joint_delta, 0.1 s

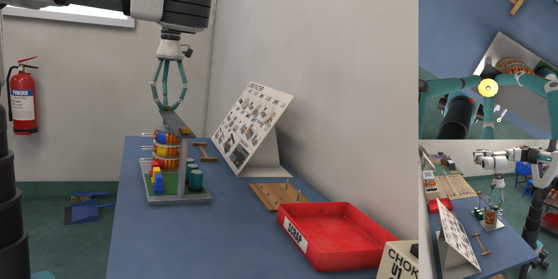R joints 87 32 -84 98 -93 95 -13, 487 -48 192, -1 0 -100, -21 -98 0, 22, tips 0 -17 198, 16 9 198, -14 9 199. Torso joints 409. Base. Camera 97 -971 373, 50 82 -27, 86 -50 9

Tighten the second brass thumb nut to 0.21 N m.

R500498501501498504853485t500510497i486493495m513491494
